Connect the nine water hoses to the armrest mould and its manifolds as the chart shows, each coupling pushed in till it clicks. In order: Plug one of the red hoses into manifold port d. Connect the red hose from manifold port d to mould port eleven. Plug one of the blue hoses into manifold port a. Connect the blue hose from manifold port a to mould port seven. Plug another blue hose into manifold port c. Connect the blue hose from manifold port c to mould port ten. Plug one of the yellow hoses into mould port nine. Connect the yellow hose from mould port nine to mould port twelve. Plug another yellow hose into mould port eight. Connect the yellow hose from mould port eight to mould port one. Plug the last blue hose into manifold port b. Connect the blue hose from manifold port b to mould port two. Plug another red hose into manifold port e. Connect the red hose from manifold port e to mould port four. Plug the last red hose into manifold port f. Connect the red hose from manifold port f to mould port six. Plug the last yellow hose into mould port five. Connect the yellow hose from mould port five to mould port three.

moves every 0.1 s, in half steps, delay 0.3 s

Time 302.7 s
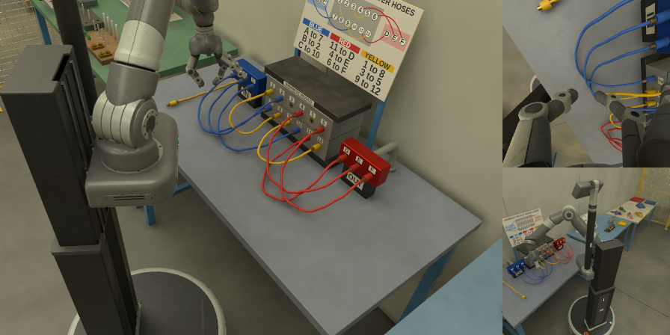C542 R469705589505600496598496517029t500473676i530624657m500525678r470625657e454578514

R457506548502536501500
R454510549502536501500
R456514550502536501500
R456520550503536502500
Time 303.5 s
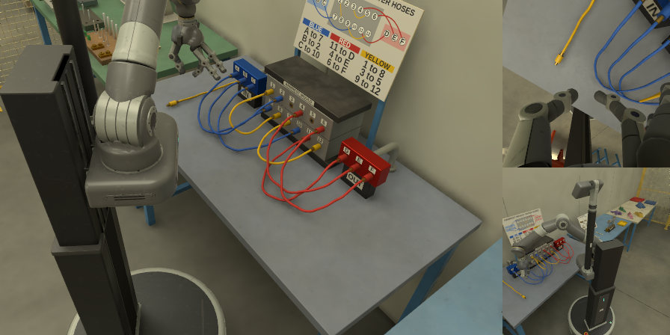C542 R450709610499600495592499462029t500473676i530624657m500525678r470625657e444592528

R469570537504536501500
R473580535504536501500
R476584532504532501500
R483578522502524501500
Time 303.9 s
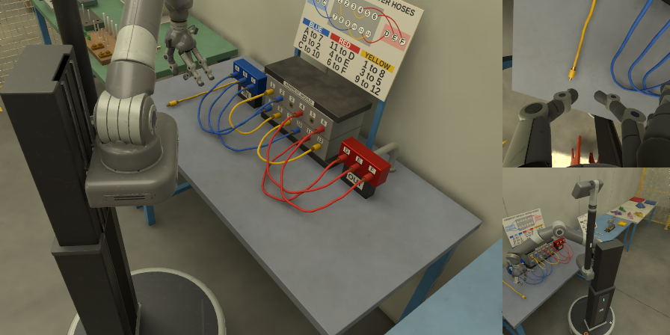C542 R441720620498600497578500437029t500473676i530624657m500525678r470625657e438605537

R491566513502514501500
R497546505504506501500
R497528501
R499512497
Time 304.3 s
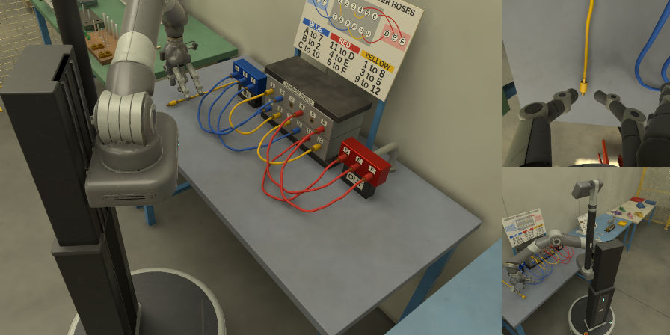C542 R437738626497600497562500422029t500473676i530624657m500525678r470625657e436619543

hold
R502498501500500500500
hold
R498500499
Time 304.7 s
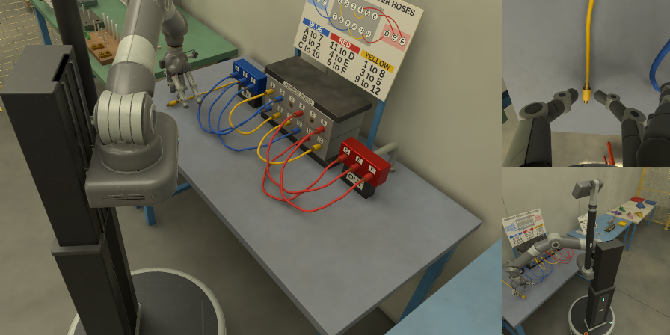C542 R436743626497600499561501421029t500473676i530624657m500525678r470625657e436620543

hold
R500500500
R501508498
R499518497
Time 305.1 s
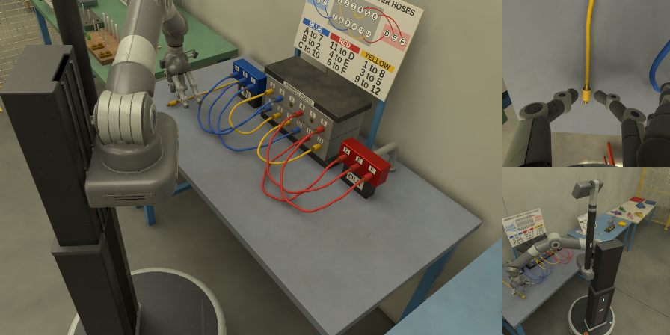C542 R436743626497600499561501421029t500473676i530624657m500525678r470625657e435621544

R499528497
R500534500
R501532498
R500524500
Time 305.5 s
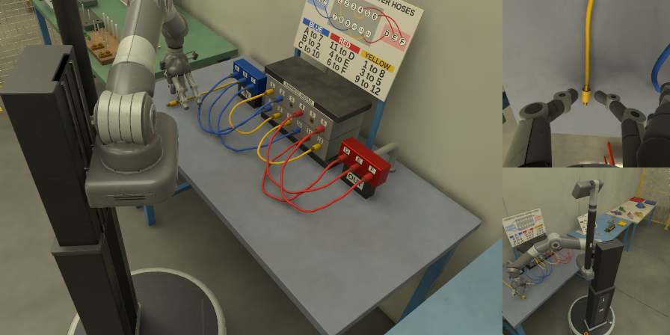C542 R436746626497600499561501421029t500473676i530624657m500525678r470625657e435623544

R500516500
R500510500
hold
hold
